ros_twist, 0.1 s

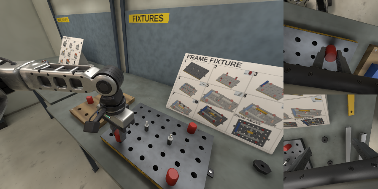R 432 -340 216, 0 0 -100, -20 -98 0, 110. L 319 180 70, -1 0 -100, 29 96 0, 29. Base. Head 19 34. Camera 124 29 397, 78 27 -56, 32 -95 0

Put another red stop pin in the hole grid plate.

right_twist: {linear: {x: 0.000, y: 0.000, z: 0.000}, angular: {x: 0.00, y: 0.00, z: 0.00}}
right_gripper: {position: 0.110}
left_twist: {linear: {x: 0.002, y: 0.000, z: -0.042}, angular: {x: 0.00, y: 0.00, z: 0.00}}
left_gripper: {position: 0.017}
cmd_vel: {linear: {x: 0.000, y: 0.000}, angular: {z: 0.00}}
head: {pan: 0.00, tilt: 0.00}
